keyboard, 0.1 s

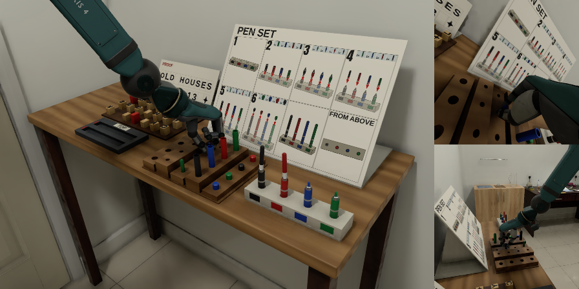R -46 414 737, 8 100 4, 90 -9 42, 0, tips 15 38 124, 16 56 125, 7 44 68. Camera 1257, -3 48 87, 100 7 0

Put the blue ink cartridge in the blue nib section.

> r2 middle 0 0 -1
